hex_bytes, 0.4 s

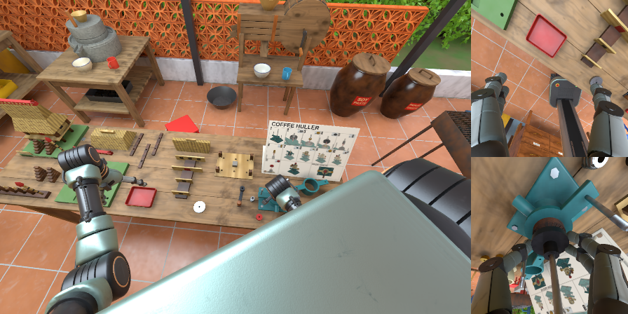R 204 825 322, 23 94 26, -63 -6 77, 49, tips 0 -33 145, 12 34 146, -12 32 146. L -428 669 269, 0 100 0, 90 0 44, 126, tips 0 75 145, 12 -74 147, -12 -74 147. Base. Head -26 57. Camera 1680, 0 84 54, 100 0 0

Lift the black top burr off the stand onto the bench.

7DC81178C800800800BBC8008287E88007C77EE8007CD7F5800800800800800800000800800800800800800800800800800800800800800
